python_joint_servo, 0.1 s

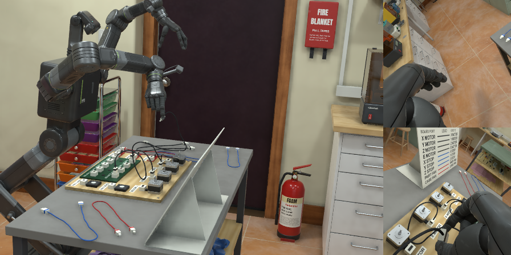R joints 132 35 -119 102 -103 105 -45, 529 -280 1050, 22 -12 -97, 21 -96 16, 6, tips 15 32 124, 15 61 126, 7 45 63, -10 43 56, -22 42 51. L joints 4 137 39 99 123 -76 35, 406 268 1261, 0 0 -100, -100 0 0, 96, tips 15 12 123, 21 -106 124, 4 -106 125, -13 -107 122, -28 -104 102. Torso joints 232. Base. Camera 1040 -2108 1498, -21 95 -25, 97 22 5
right.servo_j([2.310, 0.618, -2.079, 1.774, -1.792, 1.829, -0.791])
right.gripper.move(0.006)
right.move_thumb(0.015, 0.032, 0.124)
right.move_index(0.015, 0.061, 0.126)
right.move_middle(0.007, 0.045, 0.063)
right.move_ring(-0.010, 0.043, 0.056)
right.move_little(-0.022, 0.042, 0.051)
left.servo_j([0.064, 2.383, 0.683, 1.727, 2.154, -1.331, 0.615])
left.gripper.move(0.096)
left.move_thumb(0.015, 0.012, 0.123)
left.move_index(0.021, -0.106, 0.124)
left.move_middle(0.004, -0.106, 0.125)
left.move_ring(-0.013, -0.107, 0.122)
left.move_little(-0.028, -0.104, 0.102)
torso.move(0.232)
base.move(0.000, 0.000, 0.000)

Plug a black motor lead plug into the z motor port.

right.servo_j([2.382, 0.722, -2.087, 1.971, -1.796, 1.819, -0.412])
right.gripper.move(0.000)
right.move_thumb(0.017, 0.052, 0.117)
right.move_index(0.018, 0.042, 0.119)
right.move_middle(0.006, 0.045, 0.063)
left.servo_j([0.064, 2.382, 0.682, 1.729, 2.153, -1.330, 0.616])
